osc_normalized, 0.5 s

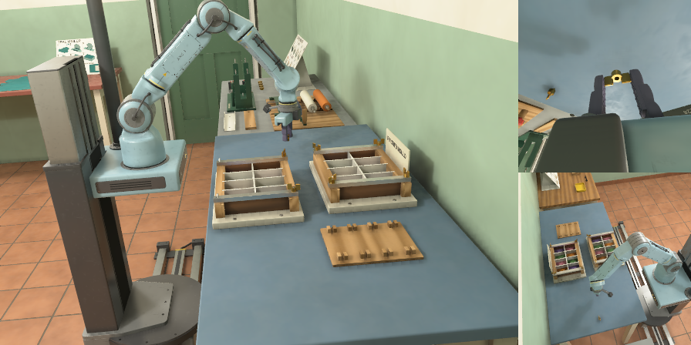R 572 47 58, -1 0 -100, -47 -88 0, 33. Base. Camera 404 -1569 603, 3 92 -39, 100 -6 -7

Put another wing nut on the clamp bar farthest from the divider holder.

[-0.435, -0.429, 0.303, 0.000, 0.000, 0.000, 1.00, 0.000, 0.000, 0.000]
